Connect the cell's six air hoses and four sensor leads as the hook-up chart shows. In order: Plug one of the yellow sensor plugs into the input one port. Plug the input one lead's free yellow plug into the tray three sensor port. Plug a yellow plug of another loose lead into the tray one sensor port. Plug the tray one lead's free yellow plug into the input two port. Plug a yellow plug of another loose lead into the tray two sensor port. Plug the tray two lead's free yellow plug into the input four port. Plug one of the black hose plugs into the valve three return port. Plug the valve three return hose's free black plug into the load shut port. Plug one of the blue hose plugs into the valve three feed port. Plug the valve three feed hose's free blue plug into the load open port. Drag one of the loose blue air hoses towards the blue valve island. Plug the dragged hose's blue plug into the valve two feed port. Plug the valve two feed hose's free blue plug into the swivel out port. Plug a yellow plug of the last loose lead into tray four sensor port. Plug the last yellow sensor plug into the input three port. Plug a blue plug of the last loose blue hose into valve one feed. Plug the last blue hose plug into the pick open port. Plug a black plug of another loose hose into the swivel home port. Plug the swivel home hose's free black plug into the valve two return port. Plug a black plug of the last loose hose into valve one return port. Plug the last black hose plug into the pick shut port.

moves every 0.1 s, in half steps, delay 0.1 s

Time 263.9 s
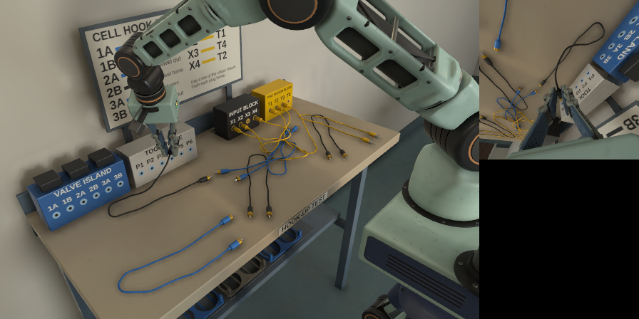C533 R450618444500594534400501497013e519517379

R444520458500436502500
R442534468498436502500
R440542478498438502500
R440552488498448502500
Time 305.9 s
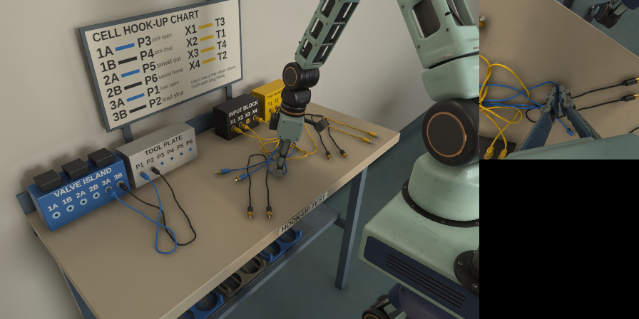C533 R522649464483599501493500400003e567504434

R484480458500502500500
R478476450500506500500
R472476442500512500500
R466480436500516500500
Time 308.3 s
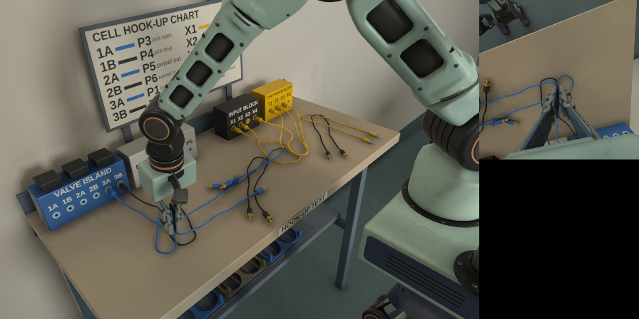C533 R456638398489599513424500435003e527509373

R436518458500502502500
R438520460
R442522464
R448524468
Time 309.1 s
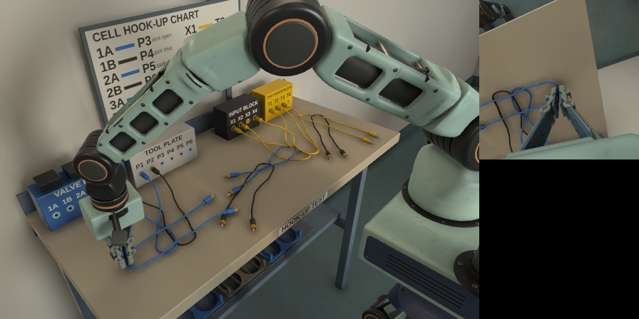C533 R433647383489598513422500437003e513528365

R490506494
hold
hold
hold
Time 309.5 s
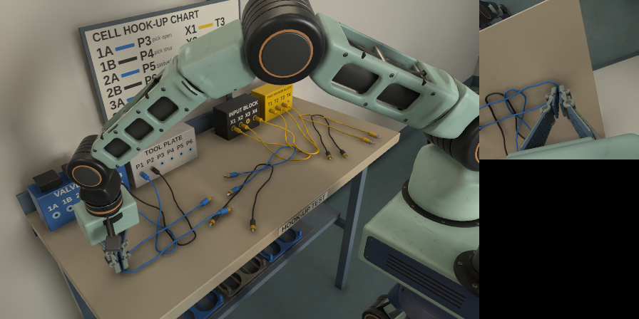C533 R431648382488598513422499437003e512530364

R500500500500500498500
hold
hold
hold
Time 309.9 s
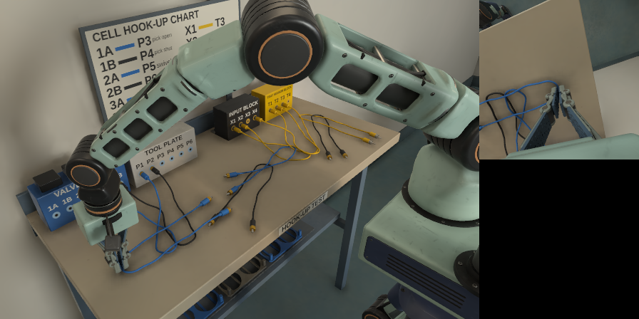C533 R431648382489599513422500437003e511531365

hold
hold
hold
hold
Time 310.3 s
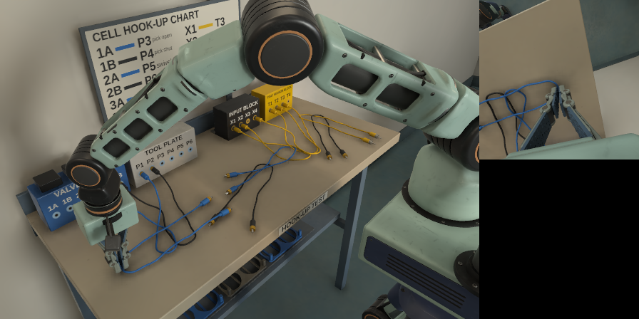C533 R431648382489599513422500437003e511531365

hold
hold
hold
hold
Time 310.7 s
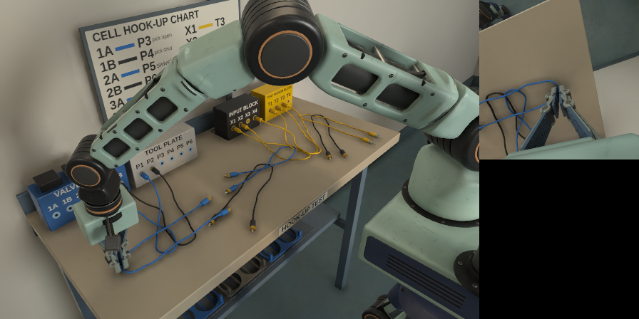C533 R431648382489599513422500437003e511531365

hold
hold
hold
hold
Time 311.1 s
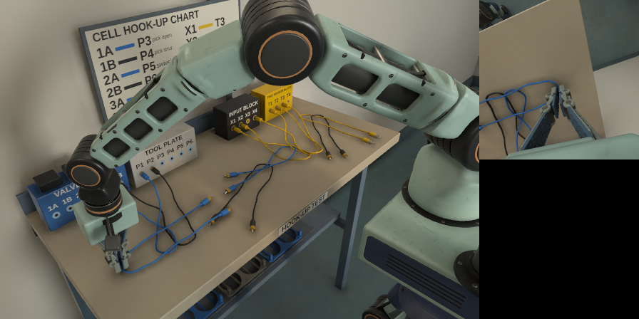C533 R431648382489599513422500437003e511531365

hold
hold
hold
hold
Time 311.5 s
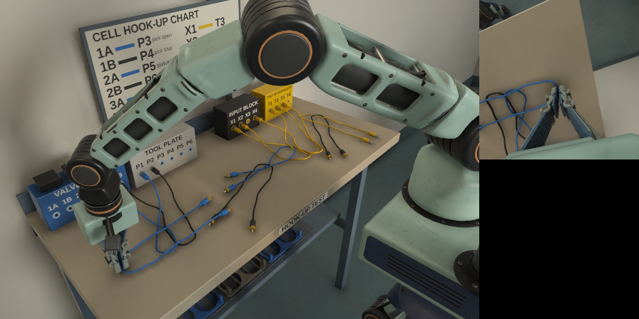C533 R431648382489599513422500437003e511531365

hold
hold
hold
hold
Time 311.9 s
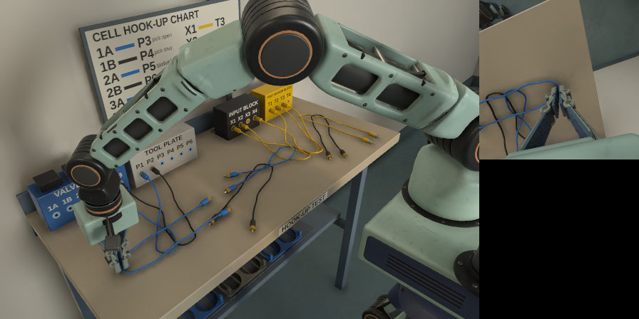C533 R431648382489599513422500437003e511531365

hold
hold
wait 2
R502498500
R506484506
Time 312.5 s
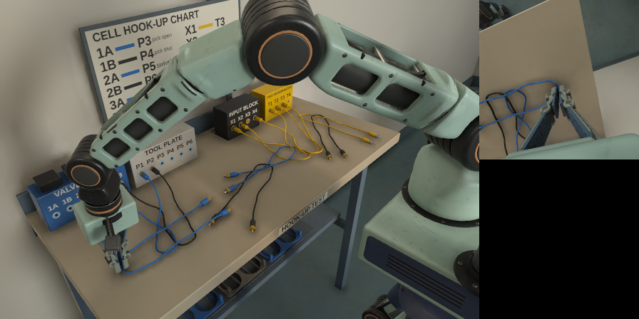C533 R431648382489599513422500437003e511531365

R512466512e516474498
R520444520
R526428526
R532412534
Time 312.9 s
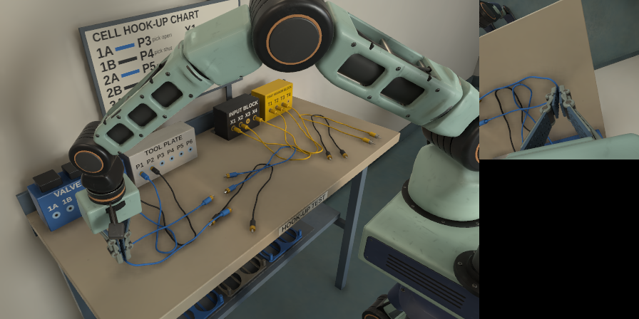C533 R433641385489598513423500437003e515525365

R538402538
R540400538
R540402542
R546404550
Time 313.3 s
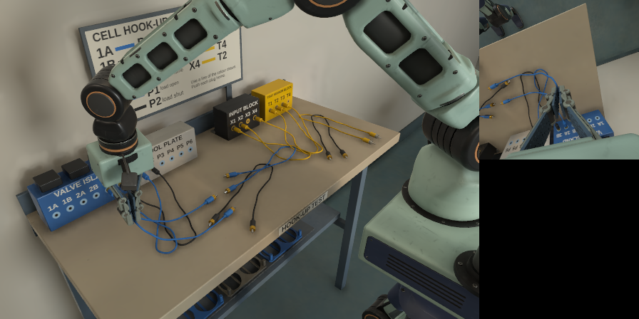C533 R441620392488598513423499437003e526510369

R550406554
R554412556
R554420560
R556424566
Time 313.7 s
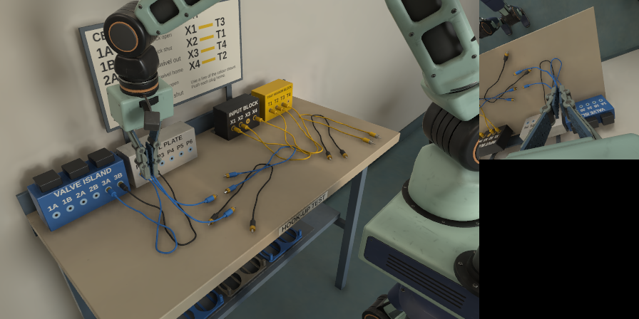C533 R452600404489598513423499437003e540498374

R558430570
R554436576
R546442582
R532454584
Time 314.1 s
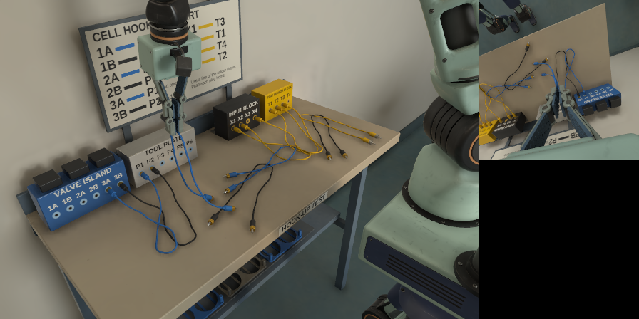C533 R465584419489598513422500437003e552491380

R520466580
R508478568
R502488556
R498496540
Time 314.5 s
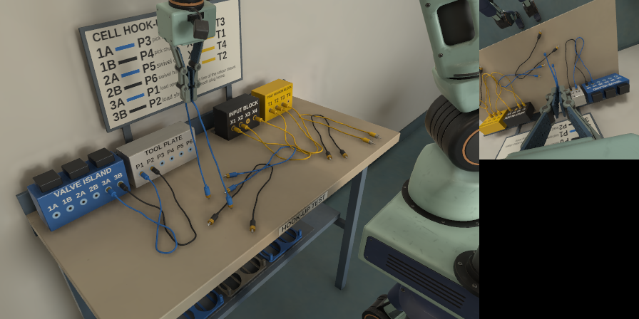C533 R470576436489599513422500437003e553491385

R498496528
hold
R500500504
hold
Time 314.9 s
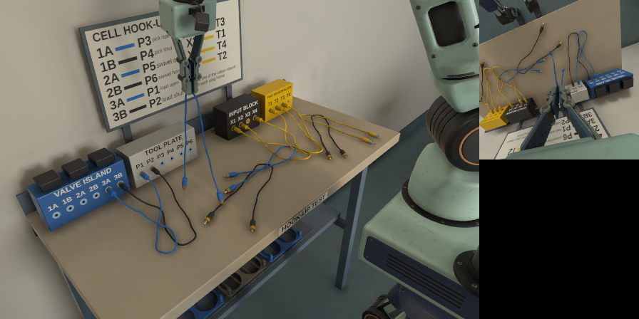C533 R470575442490599513422500437003e551492387

R500500500
hold
hold
hold
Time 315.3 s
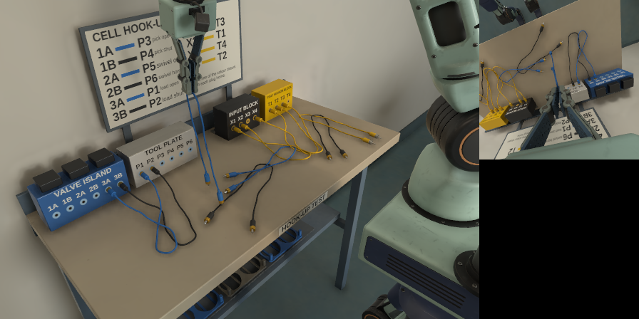C533 R470575442490599513422500437003e551492387

hold
hold
hold
hold
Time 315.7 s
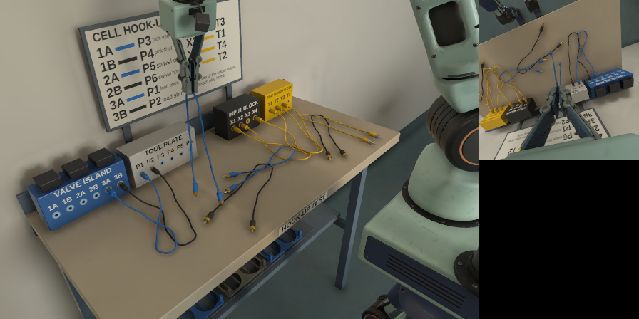C533 R470575442490599513422500437003e551492387

hold
hold
hold
hold
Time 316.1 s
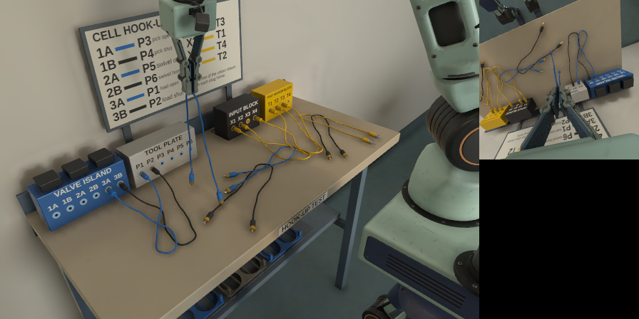C533 R470575442490599513422500437003e551492387

hold
hold
hold
hold
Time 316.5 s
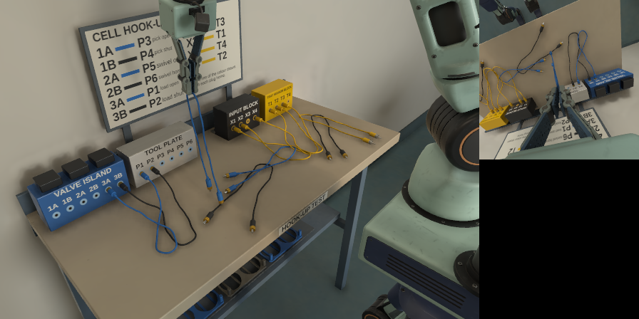C533 R470575442490599513422500437003e551492387

hold
hold
hold
hold
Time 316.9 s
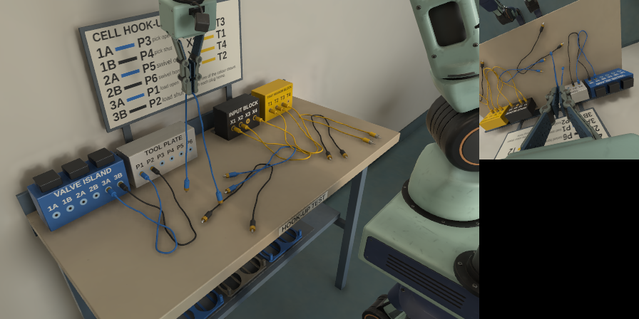C533 R470575442490599513422500437003e551492387

hold
hold
hold
hold
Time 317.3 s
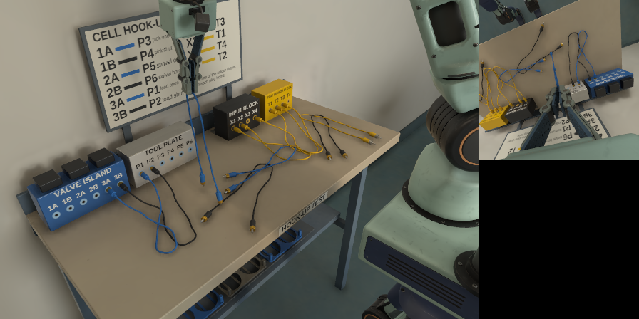C533 R470575442490599513422500437003e551492387

hold
hold
hold
hold
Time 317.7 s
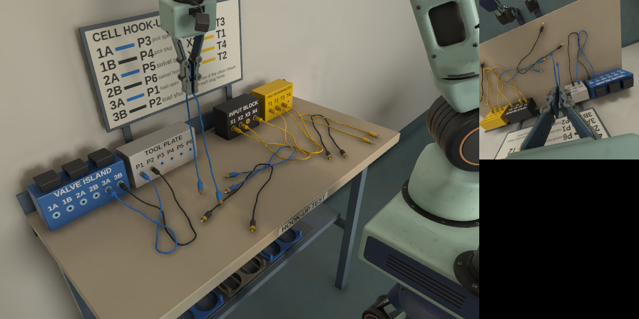C533 R470575442490599513422500437003e551492387

hold
hold
hold
hold
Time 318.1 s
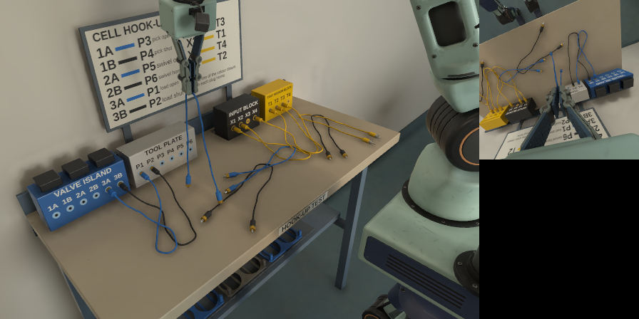C533 R470575442490599513422500437003e551492387

hold
hold
hold
hold
